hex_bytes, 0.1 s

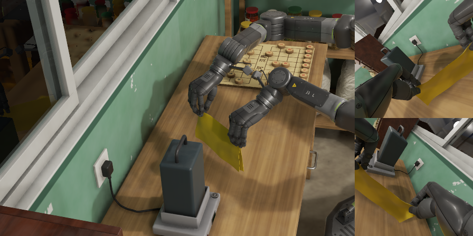R 10 1012 1475, -19 97 -15, -77 -24 -59, 0, tips 12 36 125, 17 50 125, 5 49 126, -12 47 122, -28 49 109. L 109 1011 1319, -22 97 -10, 87 24 43, 0, tips 18 -37 126, 27 -50 126, 5 -51 126, -13 -47 122, -27 -49 109. Camera 1153, -4 57 82, 100 7 0

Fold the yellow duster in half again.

800800800800800800FF6800800800800800800800800800800800800800800800800800800800800800FFF800800800800800800800800800800800800800800800
